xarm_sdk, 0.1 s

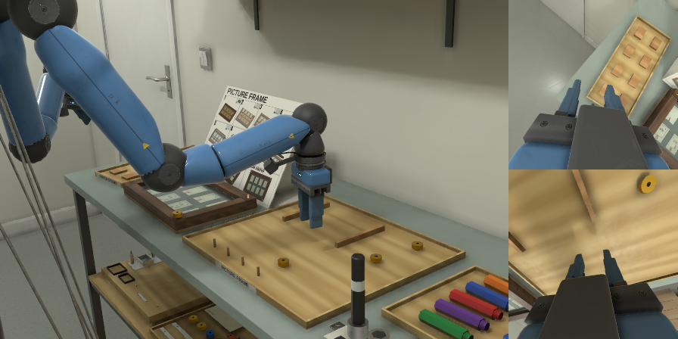R 560 -328 937, 0 1 -100, -20 -98 -1, 38. L 393 576 1034, 49 29 -82, 51 -86 0, 46. Base. Camera -209 -1311 1470, 51 80 -31, 83 -55 -5
right.set_servo_cartesian([559.7, -327.7, 937.1, -179.6, 0.3, -11.5])
right.set_gripper_position(340)
left.set_servo_cartesian([393.0, 575.8, 1034.1, -179.8, -34.6, 30.4])
left.set_gripper_position(418)
base.move(0.0, 0.0, 0.0)

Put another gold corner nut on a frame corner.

right.set_servo_cartesian([574.9, -353.5, 937.4, -180.3, 0.0, -3.0])
left.set_servo_cartesian([393.1, 575.9, 1034.1, -179.8, -34.6, 30.4])
base.move(0.0, 0.1, 0.0)
